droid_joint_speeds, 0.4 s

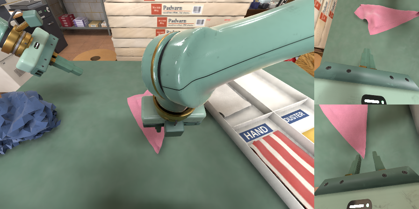R joints 130 18 -95 127 126 -99 136, 398 -25 926, 24 1 -97, 5 -100 1, 35. L joints 89 62 -52 103 132 -93 -29, 571 255 978, 28 -57 -77, -94 0 -34, 0. Torso joints 180. Base. Head 0 48. Camera 220 2 1210, 67 0 -74, 0 -100 0

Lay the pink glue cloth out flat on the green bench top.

[-0.03, 0.72, 0.08, 0.19, 0.08, -0.16, -0.59, 0.68, 0.02, 0.01, 0.01, 0.01, 0.02, -0.02, 0.01, 1.00, -0.008, 0.000, 0.000, 0.000, 0.00, 0.00]
